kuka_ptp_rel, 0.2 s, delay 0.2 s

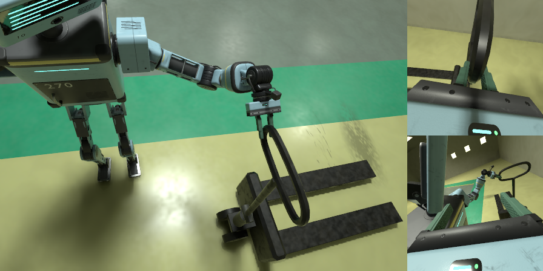R joints 86 36 -15 119 -52 68 -2, 320 -104 1398, -17 98 -7, 98 16 -14, 110. L joints 30 62 40 93 -114 84 -21, 457 671 1176, 82 5 -56, -2 -99 -13, 26. Torso joints 473. Camera 824 270 1906, -46 21 -86, 20 97 13

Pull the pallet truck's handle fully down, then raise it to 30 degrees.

R: PTP_REL {A1 -0.01, A2 -0.02, A3 -0.01, A4 -0.08, A5 0.00, A6 0.04, A7 -0.06}
L: PTP_REL {A1 -1.69, A2 -2.71, A3 -0.71, A4 6.01, A5 2.42, A6 -0.14, A7 -1.73}
L: GRIP(0.0)
